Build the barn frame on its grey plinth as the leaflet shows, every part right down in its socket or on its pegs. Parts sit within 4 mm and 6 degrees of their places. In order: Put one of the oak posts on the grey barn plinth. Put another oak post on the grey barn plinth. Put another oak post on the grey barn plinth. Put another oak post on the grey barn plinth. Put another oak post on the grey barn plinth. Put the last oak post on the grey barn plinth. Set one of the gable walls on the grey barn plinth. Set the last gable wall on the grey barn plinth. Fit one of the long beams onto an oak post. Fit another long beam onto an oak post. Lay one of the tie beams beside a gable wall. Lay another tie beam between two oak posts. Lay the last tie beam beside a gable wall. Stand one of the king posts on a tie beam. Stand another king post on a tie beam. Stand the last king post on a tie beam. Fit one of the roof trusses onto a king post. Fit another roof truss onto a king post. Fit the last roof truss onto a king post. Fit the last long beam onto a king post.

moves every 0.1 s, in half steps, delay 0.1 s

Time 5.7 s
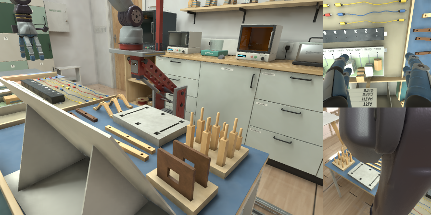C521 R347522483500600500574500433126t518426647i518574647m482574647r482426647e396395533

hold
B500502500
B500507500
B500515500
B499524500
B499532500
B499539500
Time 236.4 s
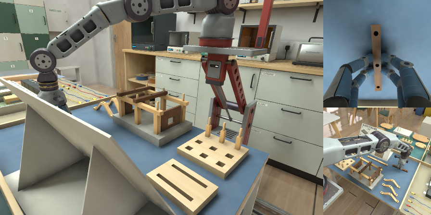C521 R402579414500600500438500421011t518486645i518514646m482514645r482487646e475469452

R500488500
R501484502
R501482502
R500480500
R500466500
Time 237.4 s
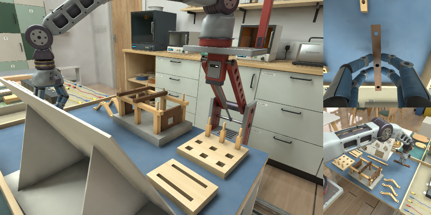C521 R402558415499600500438500421011t518486645i518514646m482514645r482487646e474449452

R503406500
R514414499
R540438496500488497500
R566460494500476497500
R585478492502468499500
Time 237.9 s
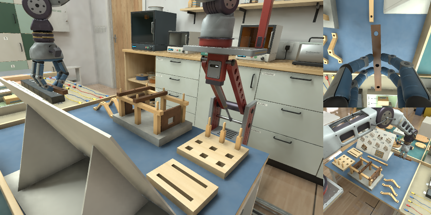C521 R407538414500600500443500418011t518486645i518514646m482514645r482487646e477428453

R595484494500468500500
R597488495500466500500
R597488495500466500500
R598490492502468499500
R599490493500468497500
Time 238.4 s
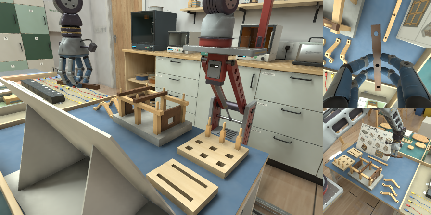C521 R432534413499600500469500405011t518487645i518514646m482514645r482487646e488408450

R596492493500466497500
R596490493500466500500
R595492491500466500500
R592494491502466499500
R588498495500466497500
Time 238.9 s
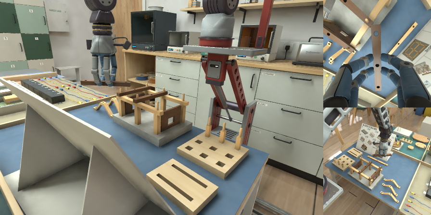C521 R457532411499600500499500400011t518487645i518514646m482514645r482487646e500394447

R588500499499464498500
R588500502500464500500
R587502500502464499500
R584500500502464499500
R584500500499464498500
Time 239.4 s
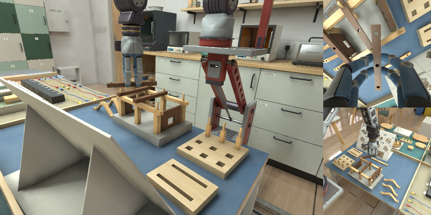C521 R479532411500600500530500405011t518487645i518514646m482514645r482487646e510387443

R584500497499462498500
R584504497500464500500
R586502499500464500500
R585504502502464499500
R574514500502468499500
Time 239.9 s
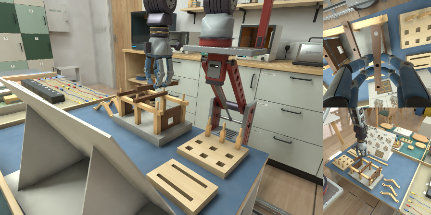C521 R501533410500600500560500420011t518487645i518514646m482514645r482487646e521382439

R560524499500474500500
R537532502499486498500
R514534502
R501524502
R500510500500500500500
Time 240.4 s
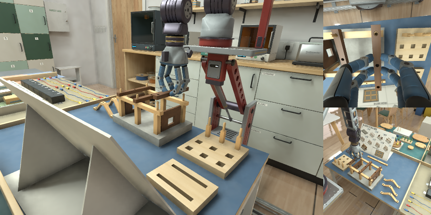C521 R512540410500600500571500430011t518487645i518514646m482514645r482487646e526385433

hold
hold
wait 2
R497500500
R497502500
R497504500
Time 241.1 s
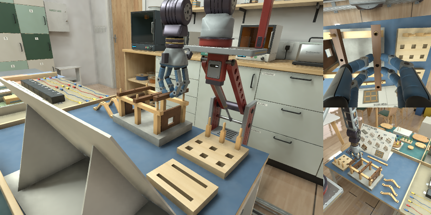C521 R512540410500600500571500430011t518487645i518514646m482514645r482487646e525386432

R500504500
R500504500
R500506500
hold
R500504500
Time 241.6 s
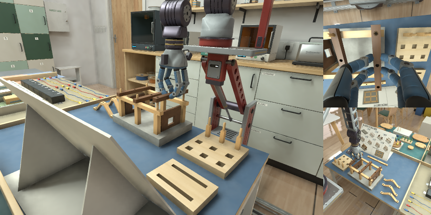C521 R511541410500600500571500430011t518487645i518514646m482514645r482487646e524387431

R500504500
R500506500
R500506500
R500506500t500523489i500465479r500534480
R500504500
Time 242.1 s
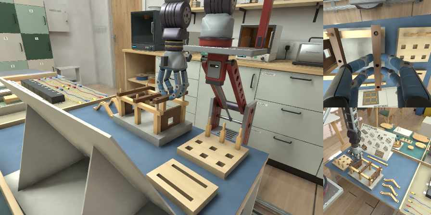C521 R511543410500600500571500430011t518487645i518514646m482514645r482487646e524388431

R500504500
R500504500
R500504500
R500504500
R500504500
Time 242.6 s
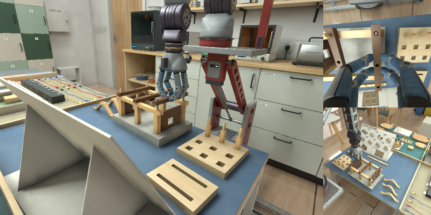C521 R511544410500600500571500430011t518487646i518514646m482514645r482487646e524389430

R500504500
R500504500
R500506500
R500506500
R500506500
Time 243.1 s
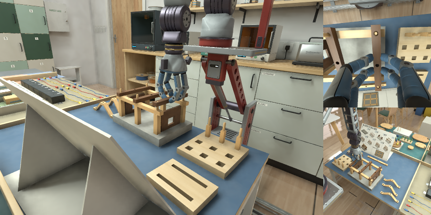C521 R511545410500600500571500430011t518487646i518514646m482514645r482487646e523390429

R500504500
R500504500
R500504500
R500504500
R500504500
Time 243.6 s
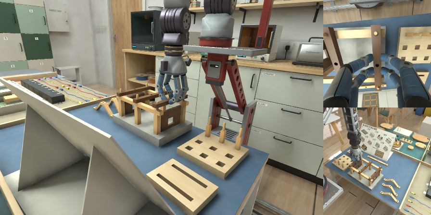C521 R511546410500600500571500430011t518487646i518514646m482514645r482487646e523392429

R500504500
R500506500
hold
R500504500
R500504500
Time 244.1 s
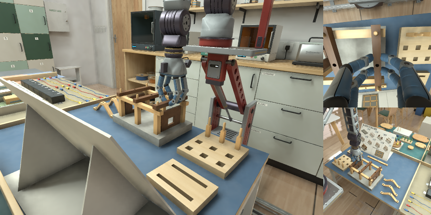C521 R511548410500600500571500430011t518487646i518514646m482514645r482487646e522393428

R500506500
R500506500
R500506500
R500504500
R500504500
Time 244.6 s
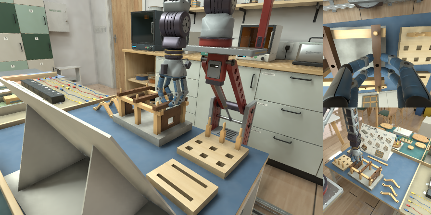C521 R511549410500600500571500430011t518487646i518514646m482514645r482487646e522394427

R500506500
R500500500
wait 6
R500502500
hold
R500504500
hold
hold
hold
hold
R500500500
hold
hold
hold
R500500500
hold
hold
hold
Rt500519490i500471484m500472485r500528485
Rt500508497i500488496m500488496r500512496
Rt500499500i500500501m500500501r500500501
Ri500501500m500501500r500499500
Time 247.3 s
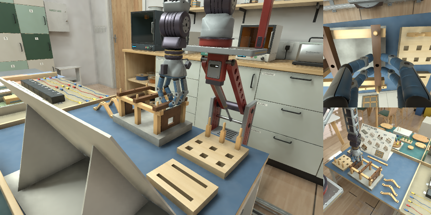C521 R511549410500600500571500430012t518486646i518514646m482515646r482486646e522394427

hold
Rt500500499i500500499m500500499r500500499
Rt500498499i500502499m500502499r500498499
Rt500494500i500506500m500505500r500493500
Rt500493501i500507500m500507500r500492500
Rt500495501i500505501m500505501r500494501
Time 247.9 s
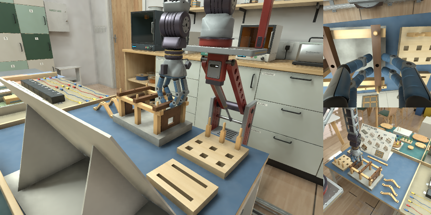C521 R511549410500600500571500430022t518481645i518519646m482519646r482481646e522394427

Rm500502501
hold
hold
R498480501t500502500i500497500m500498500r500503500
R500458500i500496499m500496499r500504499
R506440498502500499500t500510497i500484495m500485495r500516495
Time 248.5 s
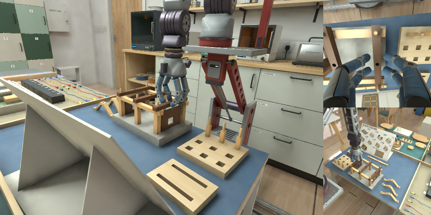C521 R511546410500600500571500430027t518478646i518522647m482522647r482478647e522393428

R517440489505500496500t500501500i500498500m500498500r500502500
R538458478513500487500t500504499i500494498m500494498r500507498
R560482466521498478500t500497502i500506503m500506503r500494503
R570502460526498475500
R576512461526500475500r500495502
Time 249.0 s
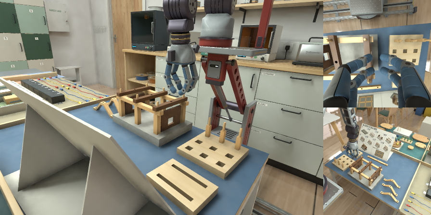C521 R521536406510599511572500430017t518482646i518516645m482516645r482484646e530385430

R576530463524500476500
R571544467521500478500i500501500
R559556471518500481500
R545564477515500483500
R527576486
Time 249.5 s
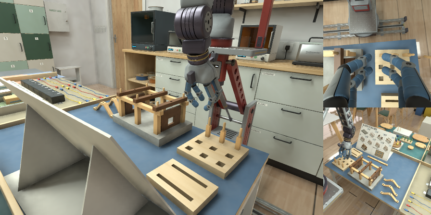C521 R539546398528591530572501430022t518481647i518519647m482519647r482481647e535400416

R512584496
R504570502
R501550502
R500524500
hold
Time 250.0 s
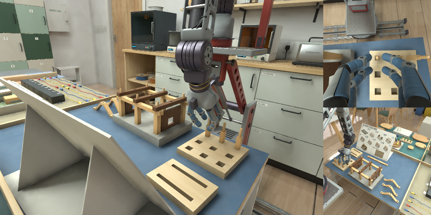C521 R542563397530590532572500431022t518481647i518519647m482519647r482481647e534417408

R500500500
R500500500
hold
R500504500
R500506500
R500510500
R500510500
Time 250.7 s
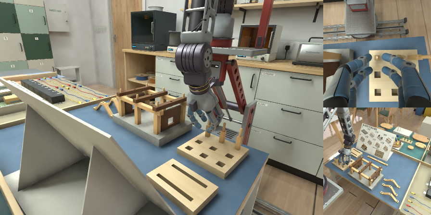C521 R541564397530590531572500430022t518481647i518519647m482519647r482481647e534418407

R500512500
R500512500
R499514498
R500514500
R500512500
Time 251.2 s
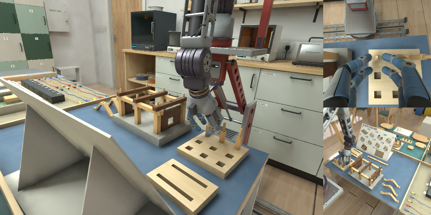C521 R541567397530590531572500430022t518481647i518519647m482519647r482481647e533421406

R500510497
R500508497
R500504500
hold
hold
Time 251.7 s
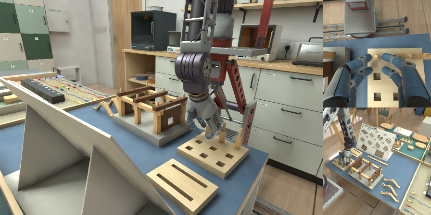C521 R541569396530590531572500430022t518481647i518519647m482519647r482481647e533423406

hold
Rt500503500i500497500m500497500r500503500
Rt500505500i500495500m500494500r500506500
Rt500505500i500495500
Rt500505500i500495500m500494500r500506500
Rt500505500i500494500m500494500r500506500
Rt500501500i500499500m500494500r500506500
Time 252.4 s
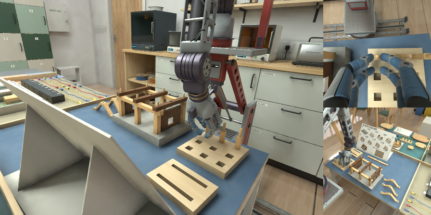C521 R541569396530590531572500430012t518486647i518514647m482513647r482487647e533423406

Rm500494499r500506499
Rm500494499r500506499
Rt500510496i500486495m500490495r500510495
Rt500520491i500472487m500478487r500523487
Rt500528485i500462477m500467477r500533477
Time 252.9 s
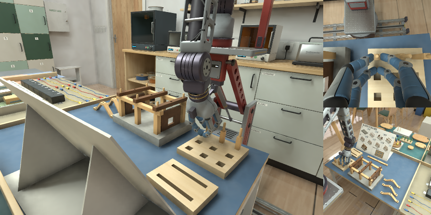C521 R541569396530590531572500430009t518488647i518513647m482506646r482494646e533423406

Rt500527485i500462476m500467477r500533477
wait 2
R500498500
R500494500
R499490498
R499488498
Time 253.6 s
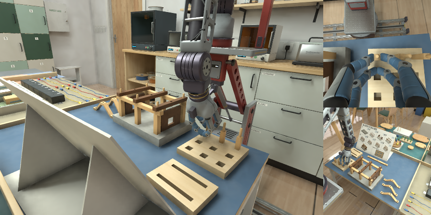C521 R541568396530590531572500430007t518489646i518512647m482505645r482495645e533423406

R499486498
R500480500
R499466498
R500450497
R500430497
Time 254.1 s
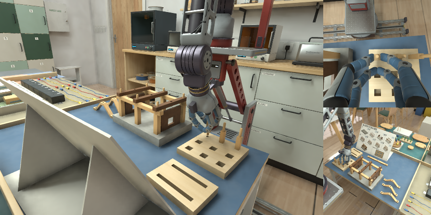C521 R541564396530590531572500430007t518489646i518512647m482505645r482495645e534418407

R500414497
R500404497
R498404497
R487414503
R471426505502498499500
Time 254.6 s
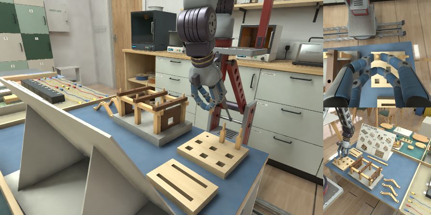C521 R541542395530590531572500430007t518489646i518512647m482505645r482495645e537400415

R446446509
R426462513
R412474521
R411478529
R415486544
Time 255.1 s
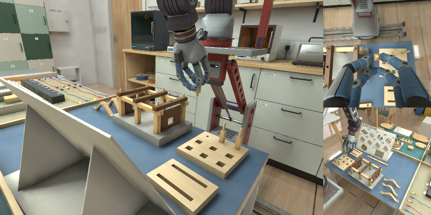C521 R526528398531590531572500431007t518489646i518512647m482505645r482495645e530392424

R421492555
R423496561
R424500562
R430502563
R433502563
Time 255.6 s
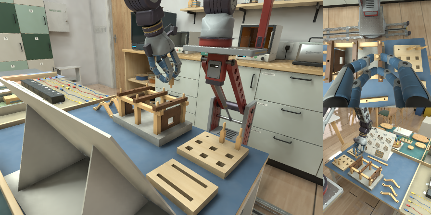C521 R506526412531590531572499431007t518489646i518512647m482505645r482495645e517390433

R433502563
R429502561
R427500563
R428500564
R430500563
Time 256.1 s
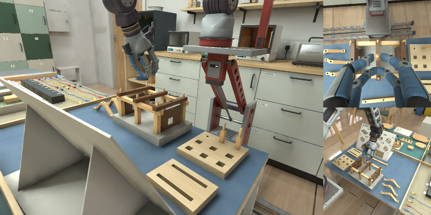C521 R487526428531590531572499431007t518489646i518512647m482505645r482495645e506391443

R432506559
R440520550
R454534539
R476540521
R491536507
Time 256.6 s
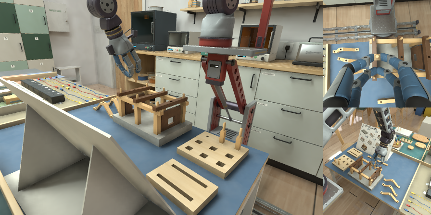C521 R471530442531590531572499431007t518489646i518512647m482505645r482495645e495395452

R500522500
hold
hold
hold
R500500500500502500500
R500500503499506498500
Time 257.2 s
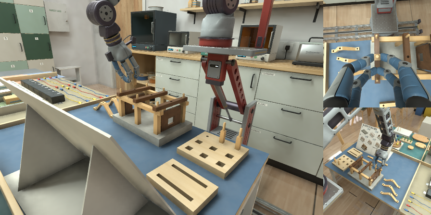C521 R470535443530590532572500431007t518489646i518512647m482505645r482495645e493399451

R501502507499508498500
R502502506499506498500
R501504502
R500504500
R498504501
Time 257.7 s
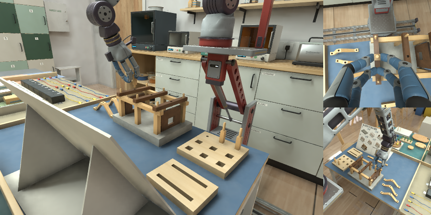C521 R470535444533590530569499428007t518489646i518512647m482505645r482495645e492399452

R500504503
hold
R500504500
R502504499
R502504499
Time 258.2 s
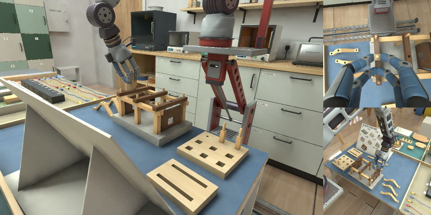C521 R470536444533590530569499428007t518489646i518512647m482505645r482495645e492400452

R500502500
R500504500
R500504500
R500504500
R500504500
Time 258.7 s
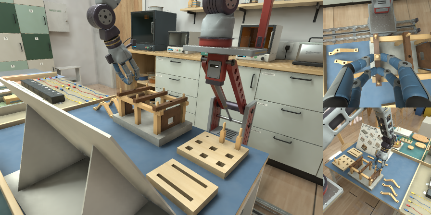C521 R471537444533590530569499428007t518489646i518512647m482505645r482495645e491400452

R500506500
R500508500
R500500500
hold
hold
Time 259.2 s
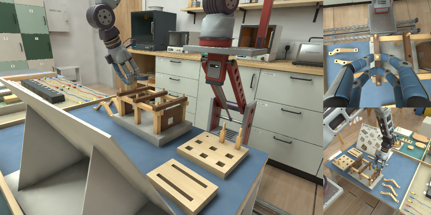C521 R470537444533590530569499428007t518489646i518512647m482505645r482495645e491401452

hold
hold
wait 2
R499500498
hold
hold
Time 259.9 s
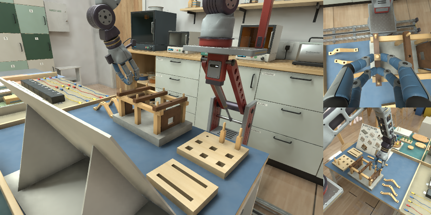C521 R470538444533590530569499428007t518489646i518512647m482505645r482495645e491400452

R500502500
R500504500
R500504500
R500504500
R500504500
R500504500
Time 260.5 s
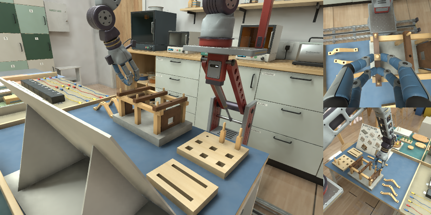C521 R470538444533590530569499428007t518489646i518512647m482505645r482495645e491401451

R500504500
hold
R500504500
hold
R500504500
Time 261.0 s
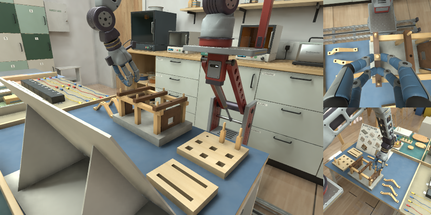C521 R470539444533590530569499428007t518489646i518512647m482505645r482495645e491402451

R500504500
R500504500
R500504500t501525486i499462476
R500504500
R500504500
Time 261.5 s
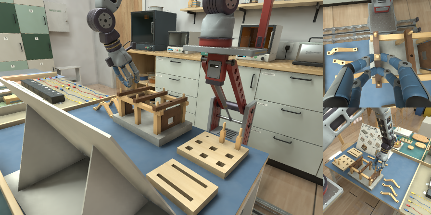C521 R470540444533590530569499428007t518489646i518512647m482505645r482495645e490403451

R500504500
R500506500
hold
R500500500
hold
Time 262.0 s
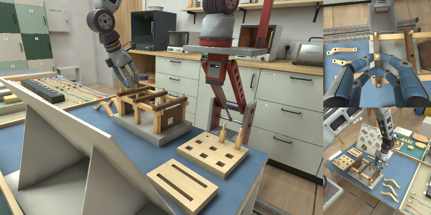C521 R470541444533590530569499428007t519489646i518512647m482505645r482495645e490403451

hold
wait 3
R500502500500498500500
R500502500500496500500
R502502499500494500500
hold
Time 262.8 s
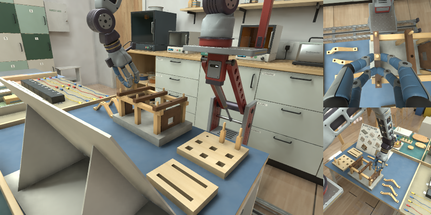C521 R470541444532590530571498429007t519489646i518512647m482505645r482495645e490403451

hold
R500502500498498501500
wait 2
Rt499520490i500470483m500475484r500525484
Rt500507497i500489496m500491496r500509496
Rt500499500i500500501m500500501r500500501
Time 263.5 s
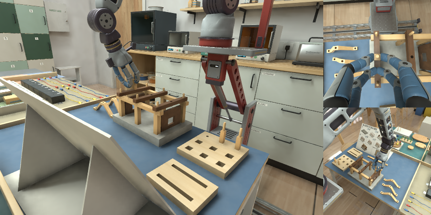C521 R470541444531590530572498431007t519489646i518512647m482505645r482495645e491403450

Ri500501500m500501500r500499500
hold
Rt500500499i500500499m500500499r500500499
Rt500497499i500502499m500502499r500498499
Rt500492500i500506499m500509500r500492500
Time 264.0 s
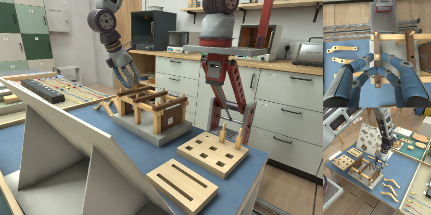C521 R470541444531590530572498431012t519487646i518515647m482507646r482493646e491403450

Rm500510501r500490501
Rt500496501i500503500m500509501r500491501
Rt499500500m500506501r500494501
hold
Rt500501500
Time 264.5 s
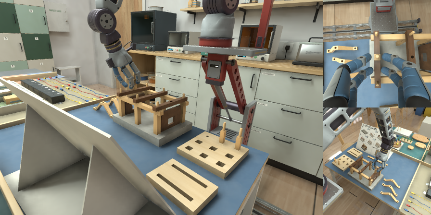C521 R470541444531590530572498431023t518481646i518519646m482518646r482482646e491403450

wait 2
R501476502
R503450500
R503428498
R508426491
R528440478502500499500
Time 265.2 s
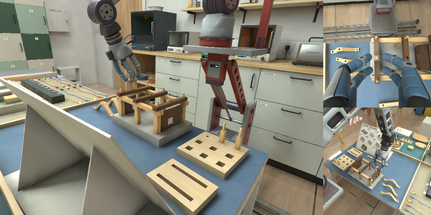C521 R471532443531590530572498431022t519481646i518519646m482519646r482482647e494396452

R550464463
R564486452
R572498449
R576504445
R578504447500500500500
